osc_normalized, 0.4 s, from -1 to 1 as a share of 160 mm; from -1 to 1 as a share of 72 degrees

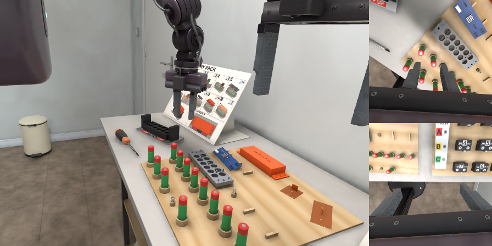R 363 -362 333, 0 0 -100, 0 -100 0, 110. L 470 68 172, 0 0 -100, 52 -86 0, 36. Base. Camera 118 -520 389, 49 81 -34, 86 -50 5

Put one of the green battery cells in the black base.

[0.000, 0.000, 0.000, 0.000, 0.000, 0.000, -1.00, -0.050, 0.063, -0.222, -0.001, 0.000, -0.422, 0.34, 0.000, 0.000, 0.000]
